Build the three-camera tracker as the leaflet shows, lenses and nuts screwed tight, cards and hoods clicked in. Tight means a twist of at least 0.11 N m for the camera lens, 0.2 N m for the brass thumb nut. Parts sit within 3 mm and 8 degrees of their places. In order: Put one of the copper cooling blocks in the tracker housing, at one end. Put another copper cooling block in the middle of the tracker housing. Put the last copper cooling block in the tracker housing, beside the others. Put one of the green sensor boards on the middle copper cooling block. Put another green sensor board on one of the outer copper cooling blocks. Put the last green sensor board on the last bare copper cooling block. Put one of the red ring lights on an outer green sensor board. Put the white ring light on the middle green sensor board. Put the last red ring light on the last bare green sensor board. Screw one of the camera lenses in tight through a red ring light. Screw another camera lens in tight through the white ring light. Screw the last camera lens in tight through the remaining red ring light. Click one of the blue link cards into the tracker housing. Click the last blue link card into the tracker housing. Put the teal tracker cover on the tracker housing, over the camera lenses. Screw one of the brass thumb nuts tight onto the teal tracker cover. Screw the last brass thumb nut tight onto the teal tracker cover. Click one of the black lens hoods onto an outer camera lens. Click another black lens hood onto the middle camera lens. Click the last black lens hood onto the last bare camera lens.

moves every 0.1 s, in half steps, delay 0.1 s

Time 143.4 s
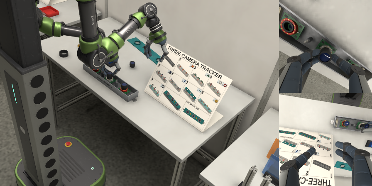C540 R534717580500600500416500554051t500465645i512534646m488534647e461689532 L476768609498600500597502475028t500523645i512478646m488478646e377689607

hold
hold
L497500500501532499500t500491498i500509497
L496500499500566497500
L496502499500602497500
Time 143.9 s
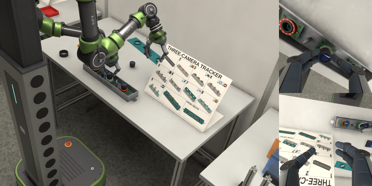C540 R534717580500600500416500554051t500465645i512534646m488534647e461689532 L476768609498600500596502472028t500523645i512478646m488478646e377689607

L497502500499628499500
L499500499499644499500m500506499
L499500499497650500500
L499500499497652500500
L499500499497652500500
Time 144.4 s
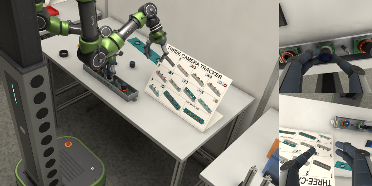C540 R534717579500600500416500554051t500465645i512534646m488534647e461689532 L475768609500600502541502409028t500523645i512479646m488479646e387689608

L497500500499652501500
L497500500500652503500
L497500500500654503500
L497500500501652501500
L497500500504652496500
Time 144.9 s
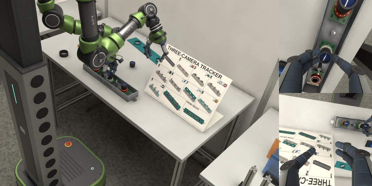C540 R534717580500600500416500554051t500465645i512534646m488534647e461689532 L475769609502600501439502421028t500523645i512479646m488479646e404686611

L497500500507652490500
L497500500504652499500
L500500500506654508500
L500500500507654513500
L500500500506654508500
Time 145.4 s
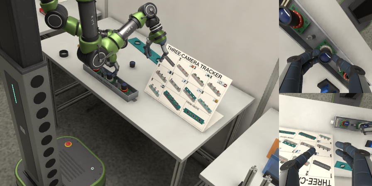C540 R534717580500600500416500554051t500465645i512534646m488534647e461689532 L475769609506600499400506506028t500523645i512479646m488479646e408684607

L500500500504652504500
L500500500504652501500i500507499m500506498
L497500500504654499500
L497500500504654499500
L497500500503654497500
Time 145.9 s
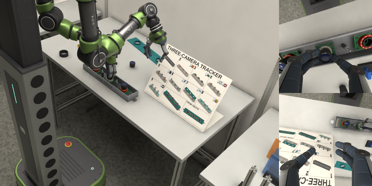C540 R534717580500600500416500554051t500465645i512534646m488534647e461689532 L476769609500600499468501595027t500523645i512479646m488479646e400687604

L500500500501654499500
L500500500501652499500
L500500500501646496500
L497500500501630496500
L497500500500610494500
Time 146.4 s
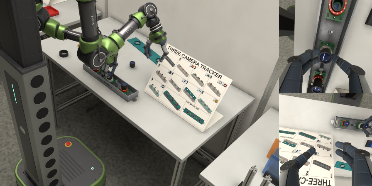C540 R534717580500600500416500554051t500465645i512534646m488534647e461689532 L476769609498600499561502579027t500523645i512479646m488479646e382689607

L500500500500574494500
L500500500500540494500
L500500500
hold
hold
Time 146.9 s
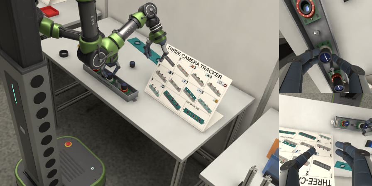C540 R534717580500600500416500554051t500465645i512534646m488534647e461689532 L476769609499600500595501530027t500523645i512479646m488479646e376689607

hold
Lt500495499i500504499m500504499
L500500500500498500500t500499500i500501500m500501500
L500500500500494500500t500501500i500499500m500499500
L500500500500486500500t500503500i500497500m500497500
L499500499500462500500t500504500i500496500m500496500
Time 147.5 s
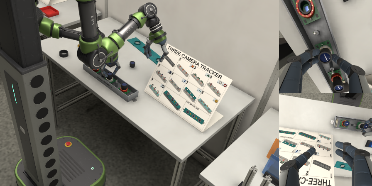C540 R534717580500600500416500554051t500465645i512534646m488534647e461689532 L476769609500600500595500531030t500525646i512477647m488477646e376689607

L497500500500432500500
L497500500500398500500i500497500
L499498501503372500500m500498500
L501496501504358499500
L501496501504352499500
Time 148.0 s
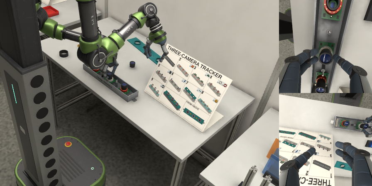C540 R534717580500600500416500554051t500465645i512534646m488534647e461689532 L475769609499600499568502573038t500528646i512473647m488474646e381689607

L500496500503350500500
L497498500503348500500
L497498500501348501500
L497498500500350503500
L496496499499350501500
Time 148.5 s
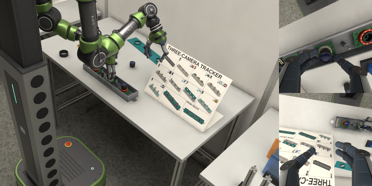C540 R534717580500600500416500554051t500465645i512534646m488534647e461689532 L476769610501600500469501595038t500528646i512473647m488473646e399687604

L496496499497350500500
L493498499494350494500
L493498499494350492500
L496498499496350499500
L497496500496350507500
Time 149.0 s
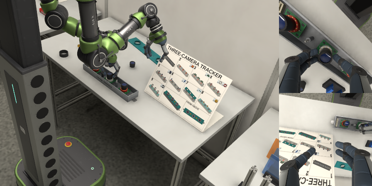C540 R535717580500600500416500554051t500465645i512534646m488534647e461689532 L475769609505600500402505518038t500528646i512473647m488473646e408685607

L500498500494350511500
L499498499494350509500
L499498499496348504500
L496498499497348500500
L496498499499348499500
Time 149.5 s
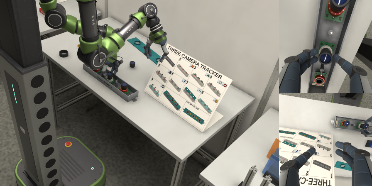C540 R535717580500600500416500554051t500465645i512534646m488534647e461689532 L476769609500600501446501416038t500528646i512473647m488473646e405685611

L496498499499350499500
L499498499499350499500
L499498499500350497500
L500498500500352497500
L500498500501356496500
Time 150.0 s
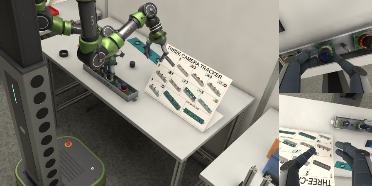C540 R534717580500600500416500554051t500465645i512534646m488534647e461689532 L476769609498600501539501408038t500528646i512473647m488473646e388689609

L500498500501372496500
L500498500500392494500
L501498499501428493500
L501498499501460496500
hold
